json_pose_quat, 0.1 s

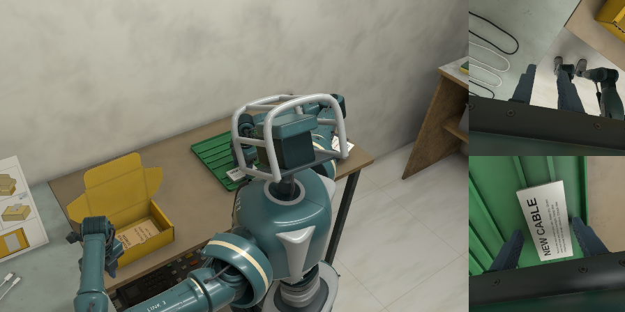R 340 -396 34, 0 0 -100, -90 45 0, 71. L 393 287 133, 0 0 -100, -13 -99 0, 32. Base. Camera -241 811 1274, 34 -67 -66, -87 -49 5
{"right": {"position": [0.340, -0.396, 0.034], "rotation": [0.001, 0.527, -0.850, -0.002], "gripper": 0.071}, "left": {"position": [0.393, 0.287, 0.133], "rotation": [0.002, -0.998, 0.063, 0.000], "gripper": 0.032}, "base": [0.000, 0.000, 0.000]}

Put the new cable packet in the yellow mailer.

{"right": {"position": [0.341, -0.395, 0.021], "rotation": [0.000, 0.527, -0.850, 0.002]}}
